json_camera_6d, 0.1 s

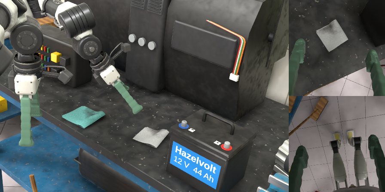R -292 79 1018, -9 88 47, 8 47 -88, 124. L -47 10 1317, 50 65 57, 34 47 -82, 124. Camera 1669, 9 -88 -46
{"right": {"position": [-0.292, 0.079, 1.018], "rotation": [0.993, 0.041, 0.111, 0.079, 0.474, -0.877], "gripper": 0.124}, "left": {"position": [-0.047, 0.010, 1.317], "rotation": [0.796, -0.605, -0.015, 0.338, 0.465, -0.818], "gripper": 0.124}}

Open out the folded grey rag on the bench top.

{"right": {"position": [-0.291, 0.080, 1.019], "rotation": [0.993, 0.042, 0.112, 0.079, 0.473, -0.877], "gripper": 0.124}, "left": {"position": [-0.043, 0.014, 1.323], "rotation": [0.806, -0.591, -0.014, 0.329, 0.469, -0.819], "gripper": 0.124}}
